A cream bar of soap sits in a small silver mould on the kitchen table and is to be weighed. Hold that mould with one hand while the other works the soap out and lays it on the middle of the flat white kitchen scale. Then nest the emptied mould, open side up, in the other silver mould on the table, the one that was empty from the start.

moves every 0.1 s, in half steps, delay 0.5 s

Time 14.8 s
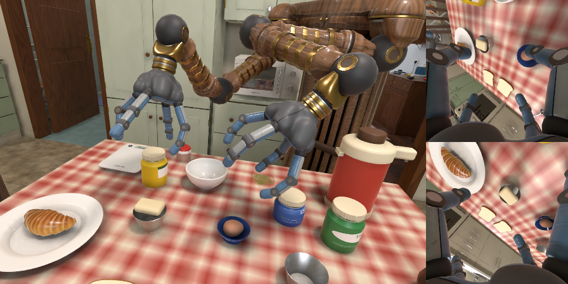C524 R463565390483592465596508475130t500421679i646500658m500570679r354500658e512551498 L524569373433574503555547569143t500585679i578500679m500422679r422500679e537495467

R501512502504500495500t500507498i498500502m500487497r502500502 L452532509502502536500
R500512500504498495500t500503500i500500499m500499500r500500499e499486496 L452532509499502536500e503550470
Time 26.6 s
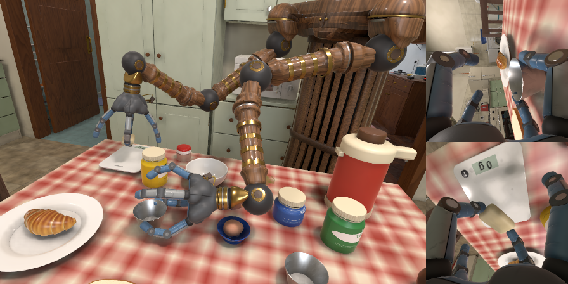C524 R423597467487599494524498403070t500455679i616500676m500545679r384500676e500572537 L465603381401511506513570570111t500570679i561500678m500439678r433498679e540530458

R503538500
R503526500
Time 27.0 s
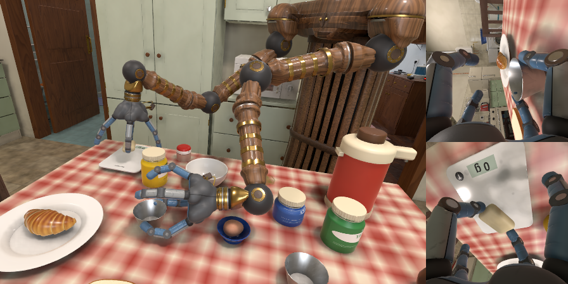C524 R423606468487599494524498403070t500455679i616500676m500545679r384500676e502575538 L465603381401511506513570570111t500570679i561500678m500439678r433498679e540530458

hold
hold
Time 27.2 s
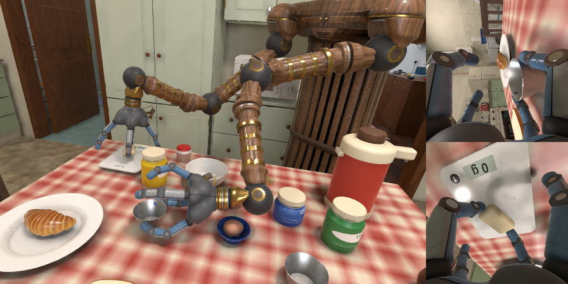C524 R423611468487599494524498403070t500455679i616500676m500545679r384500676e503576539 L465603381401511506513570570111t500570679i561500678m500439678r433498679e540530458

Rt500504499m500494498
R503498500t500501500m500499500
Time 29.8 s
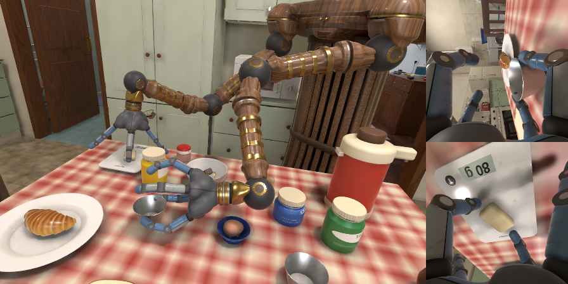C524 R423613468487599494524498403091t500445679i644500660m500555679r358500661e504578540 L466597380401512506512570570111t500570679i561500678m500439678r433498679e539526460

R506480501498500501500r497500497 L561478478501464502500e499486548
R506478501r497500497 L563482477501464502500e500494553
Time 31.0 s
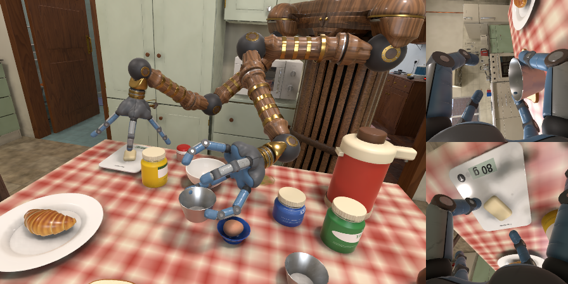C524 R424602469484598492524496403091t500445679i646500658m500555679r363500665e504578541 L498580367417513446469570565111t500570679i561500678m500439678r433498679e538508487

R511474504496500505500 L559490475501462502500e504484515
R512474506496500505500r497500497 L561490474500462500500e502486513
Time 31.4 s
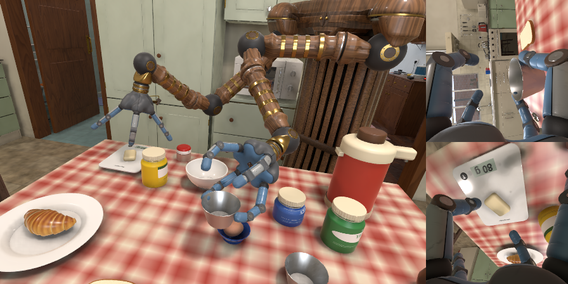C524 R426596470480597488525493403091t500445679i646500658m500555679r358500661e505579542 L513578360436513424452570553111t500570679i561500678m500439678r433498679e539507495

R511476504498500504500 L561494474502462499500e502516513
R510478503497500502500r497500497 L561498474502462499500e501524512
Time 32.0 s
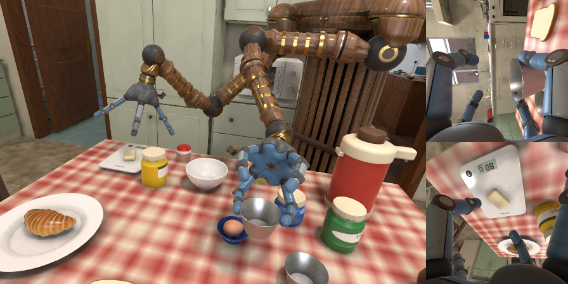C524 R429588472474595484526491404091t500445679i646500658m500555679r358500661e506581544 L532575351468513406436570532111t500570679i561500678m500439678r433498679e541503500

R509480506496500505500r497500497e498500507 L546508478503472500500
R508484504r497500497e496500508 L535506483501480502500
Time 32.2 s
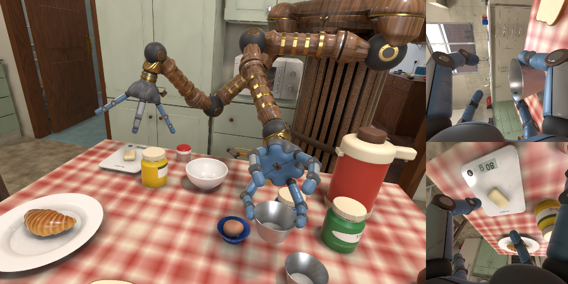C524 R430585472473595483526490404091t500445679i646500658m500555679r359500662e506582545 L541574348485514402431570521111t500570679i561500678m500439678r433498679e541504501

Rr497500497 L520502493500490500500
R504496499
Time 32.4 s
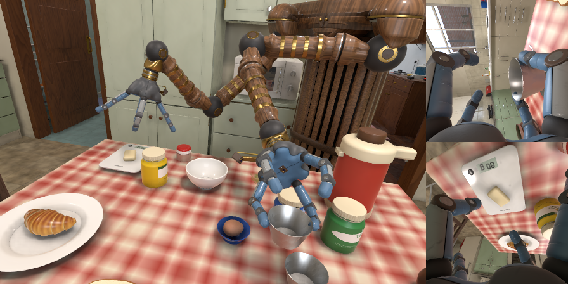C524 R430583472471594482526489404091t500445679i646500658m500555679r359500662e506582545 L547574345498514401429570511111t500570679i561500678m500439678r433498679e541508502

Rr495500496
Rr494500495
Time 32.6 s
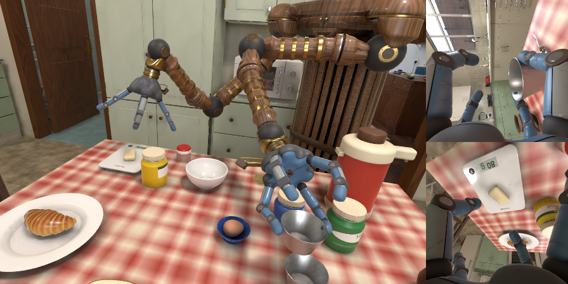C524 R431581473470593481526489404091t500445679i646500658m500555679r361500663e506582545 L553575342509514401429570503111t500570679i561500678m500439678r433498679e540509499

hold
Rr495500496
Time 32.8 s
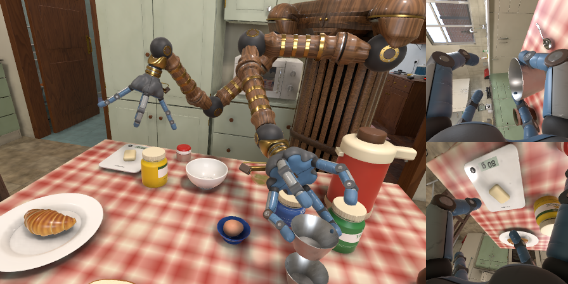C524 R431580473468593480526488404091t500445679i646500658m500555679r362500664e506582546 L557576340517515403428570498111t500570679i561500678m500439678r433498679e539505494

Rr495500496 L503500498
Rr495500496 L505500496
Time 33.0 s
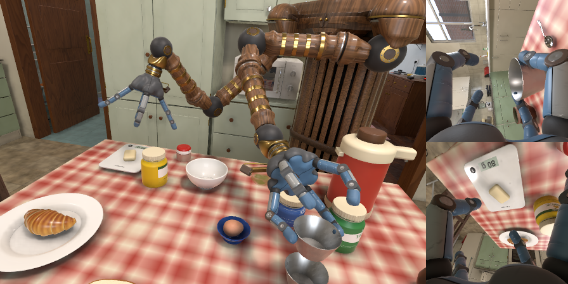C524 R431580473468593480526488404091t500445679i646500658m500555679r363500665e506582546 L558576340518515403429570497111t500570679i561500678m500439678r433498679e539504493

Rr497500497
hold
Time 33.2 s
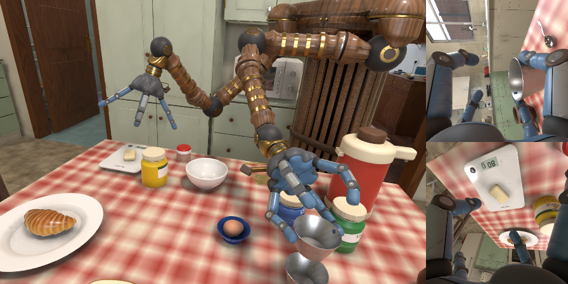C524 R431580473469593480526488404091t500445679i646500658m500555679r361500664e506582546 L558576340518515403429570497111t500570679i561500678m500439678r433498679e539504493

L503500500
L503502500
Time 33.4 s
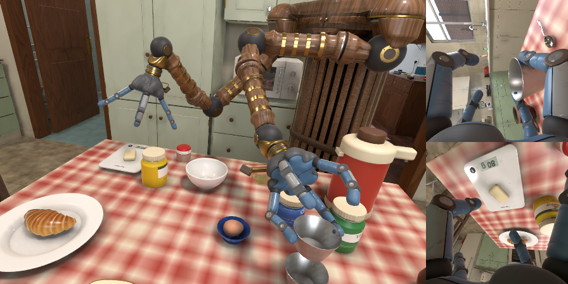C524 R431580473469593480526488404091t500445679i646500658m500555679r360500663e506582546 L558576340518515403429570497111t500570679i561500678m500439678r433498679e539504493

L503518500
L503536500
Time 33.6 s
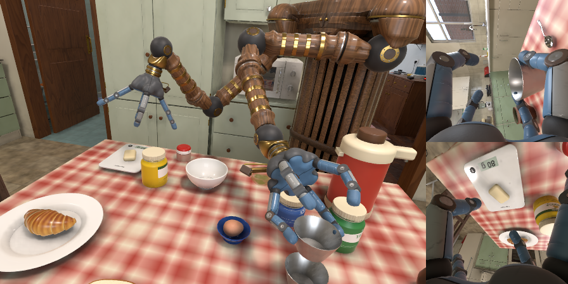C524 R431580473469593480526488404091t500445679i646500658m500555679r356500660e506582546 L558576340519515403429570497111t500570679i561500678m500439678r433498679e539504493

L504548499
L504550499
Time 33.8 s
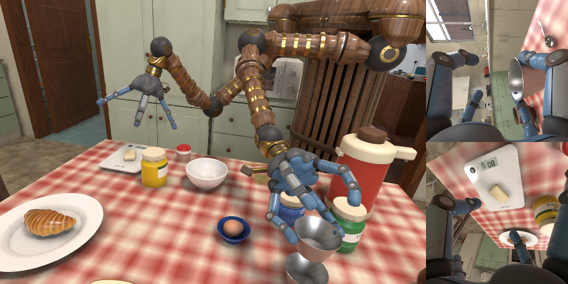C524 R431580473469593480526488404091t500445679i646500658m500555679r355500658e506582546 L558576340519515403429570497111t500570679i561500678m500439678r433498679e539504493

L503550500
L503546500
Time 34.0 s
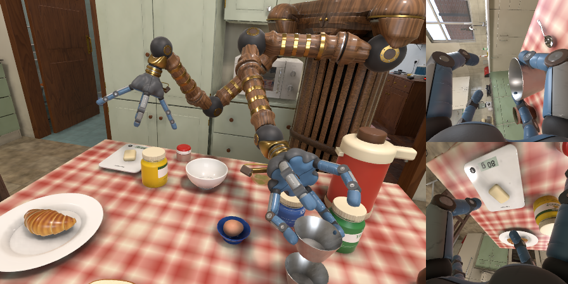C524 R431580473469593480526488404091t500445679i646500658m500555679r354500658e506582546 L558576340518515403429570497111t500570679i561500678m500439678r433498679e539504493

L503540500
L503532500
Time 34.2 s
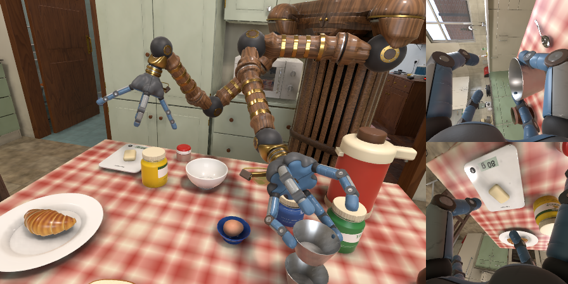C524 R431580473469593480526488404091t500445679i646500658m500555679r354500658e506582546 L558580340519515403429570497111t500570679i561500678m500439678r433498679e539507492

L503524500
L504518499
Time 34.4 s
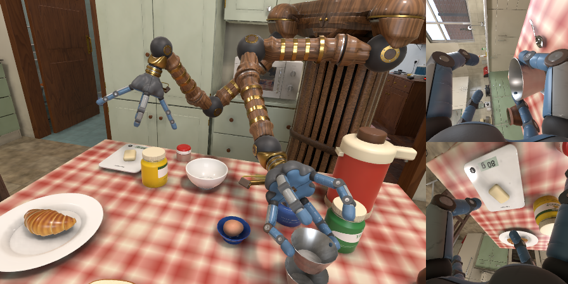C524 R431580473469593480526488404091t500445679i646500658m500555679r354500658e506582546 L558586340519515403429570497111t500570679i561500678m500439678r433498679e538511490

hold
L502502499
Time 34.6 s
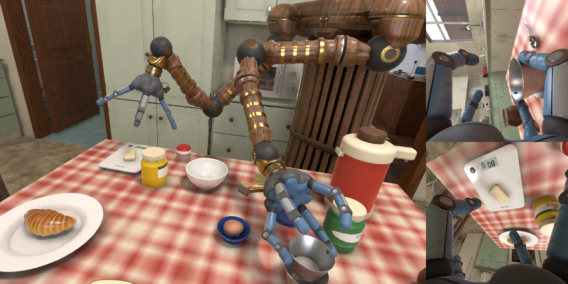C524 R431580473469593480526488404091t500445679i646500658m500555679r354500658e506582546 L558591340519514403429570497111t500570679i561500678m500439678r433498679e538514489

hold
hold
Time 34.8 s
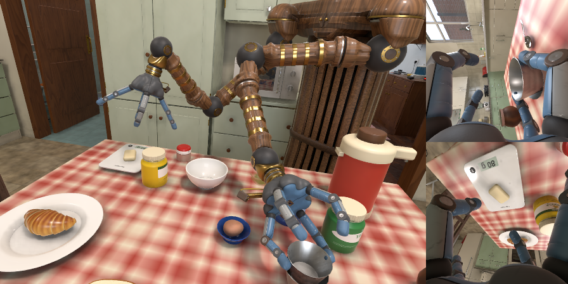C524 R431580473469593480526488404091t500445679i646500658m500555679r354500658e506582546 L558595340519514403429570497111t500570679i561500678m500439678r433498679e539517488

Lt500498500r503503500
Lt500499500r501501500
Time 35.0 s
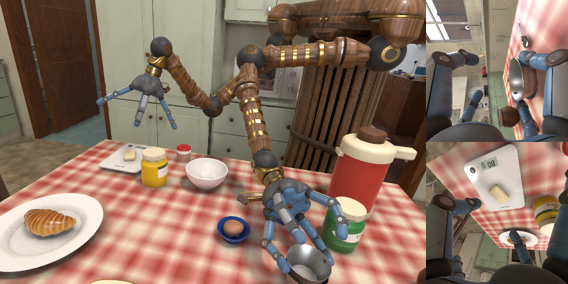C524 R431580473469593480526488404091t500445679i646500658m500555679r354500658e506582546 L558597340519514403429570497111t500570679i561500678m500439678r433498679e539518487

Lt500501500i501500500m500499500r499500500
Lt500501500i502500500m500498500r499500500
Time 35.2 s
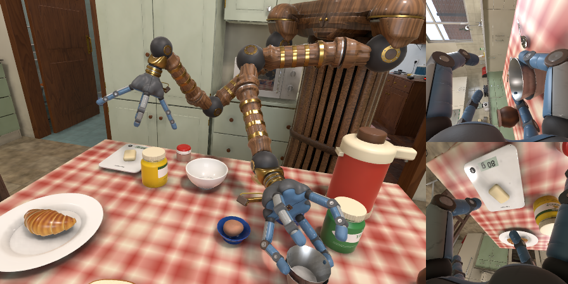C524 R431580473469593480526488404091t500445679i646500658m500555679r354500658e506582546 L558597340518515403429570497111t500570679i561500678m500439678r433498679e539519487

Lt500502500i503500500m500497500r498500500
Lt500503500i503500500m500497500r498500500
Lt500506500i508500500m500492500r494501500
Lt500511500i515500501m500485501r491501500
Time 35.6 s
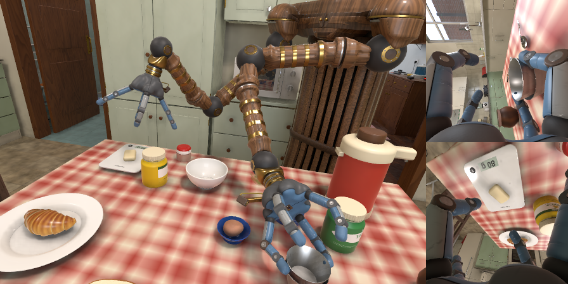C524 R431580473469593480526488404091t500445679i646500658m500555679r354500658e506582546 L558597340518515403429570497111t500570679i561500678m500439678r432498679e539519487

Lt500508500r492502500
Lt500502500r496501500
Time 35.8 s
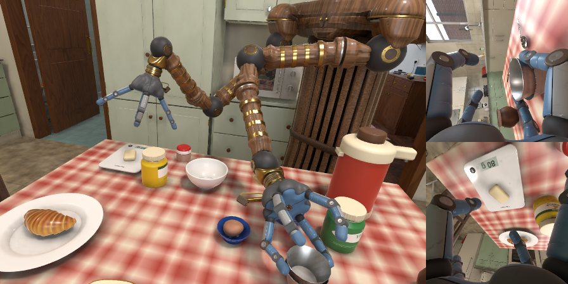C524 R431580473469593480526488404091t500445679i646500658m500555679r354500658e506582546 L558597340518515403429570497113t500571679i561500678m500439678r431498679e539519487

Lt500497500i503500500m500497500
hold
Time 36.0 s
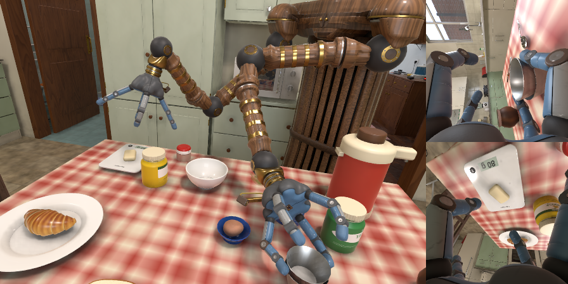C524 R431580473469593480526488404091t500445679i646500658m500555679r354500658e506582546 L558597340518515403429570497116t500573679i563500678m500437678r430498679e539519487

L503498500
L503496500i501500500
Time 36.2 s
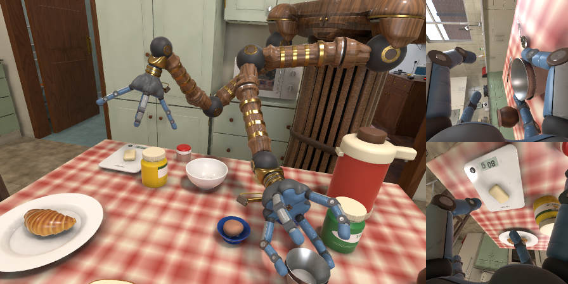C524 R431580473469593480526488404091t500445679i646500658m500555679r354500658e506582546 L558597340518515403429570497129t500578679i570500679m500430679r426498679e539519487

L503494500
L503494500
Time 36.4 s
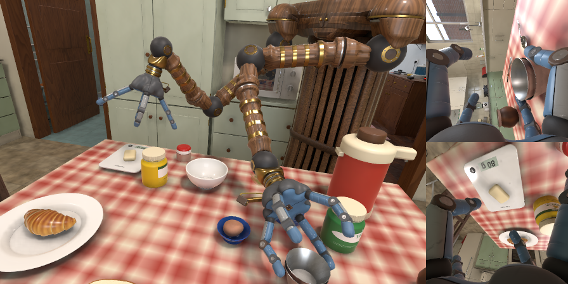C524 R431580473469593480526488404091t500445679i646500658m500555679r354500658e506582546 L558597340518515403429570497139t500581679i578500679m500422679r422499679e539519487

L502494499
hold
hold
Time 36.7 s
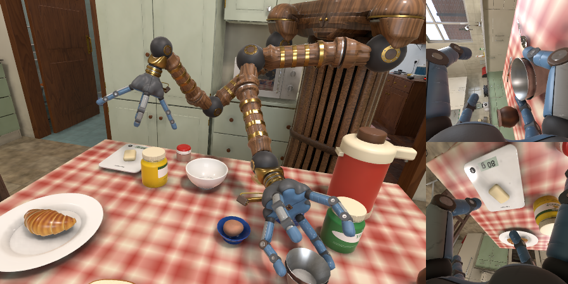C524 R431580473469593480526488404091t500445679i646500658m500555679r354500658e506582546 L558597340518515403429570497138t500579679i578500679m500422679r422499679e539518487

L504500499
hold
